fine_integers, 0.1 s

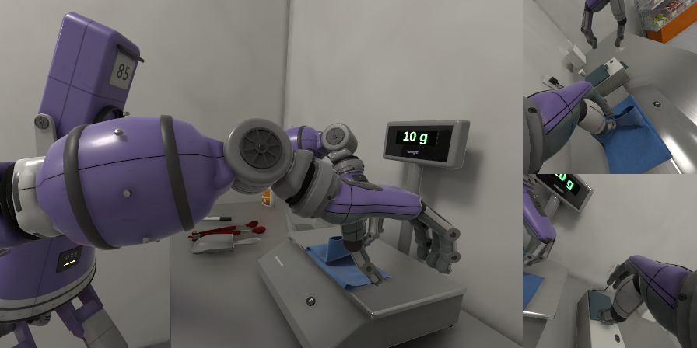R 763 -2 1137, 43 19 -88, 80 37 47, 50, tips 15 14 124, 21 79 125, 4 79 125, -12 79 122. L 703 187 1075, -4 4 -100, -69 72 5, 0, tips 15 -43 123, 20 -56 126, 4 -54 124, -12 -50 122. Camera 713 -320 1290, -40 90 -17, 91 41 4
76340,-177,113738,15250,23715,5883,4985,1502,1415,12422,2106,7890,12499,409,7910,12513,-1244,7944,12178,70339,18733,107516,11653,-28892,-763,0,1477,-4259,12310,2041,-5578,12631,420,-5386,12409,-1250,-4988,12200

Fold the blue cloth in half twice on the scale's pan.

76334,-159,113742,15245,23720,5890,5013,1509,1391,12421,2103,7900,12497,413,7916,12509,-1241,7963,12180,71478,17581,106142,11682,-28994,-526,0,1703,-6027,11547,1969,-4124,12078,438,-5125,12287,-1248,-4929,12196
